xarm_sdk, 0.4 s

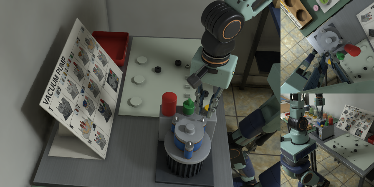R 393 115 234, -1 0 -100, 85 -53 0, 18. Base. Camera 602 641 873, -4 -68 -73, -100 9 -2
arm.set_servo_cartesian([392.9, 115.1, 233.9, -179.8, 0.4, 58.2])
arm.set_gripper_position(110)
base.move(0.0, 0.0, 0.0)

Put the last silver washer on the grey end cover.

arm.set_servo_cartesian([393.7, 115.7, 222.9, -179.8, 0.1, 58.2])
arm.set_gripper_position(0)
base.move(0.1, 0.0, 0.0)
